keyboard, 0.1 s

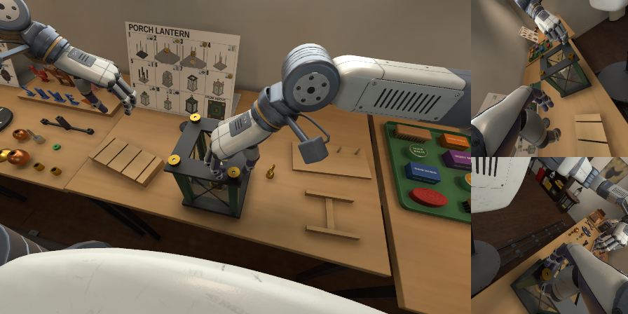R -3 361 219, 1 100 0, -99 1 -12, 31, tips 15 24 125, 24 70 125, 6 70 125, -10 40 67, -21 39 59. L -293 344 386, 0 100 0, -100 0 -1, 44, tips 15 -17 124, 24 -77 125, 6 -76 125, -10 -40 66, -21 -39 59. Base. Head 14 55. Camera 1347, 0 82 57, 100 0 0

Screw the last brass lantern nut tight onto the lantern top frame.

R> q11 x2 thumb 0 4 1 index 0 -3 0 middle 0 -2 0 L> x1
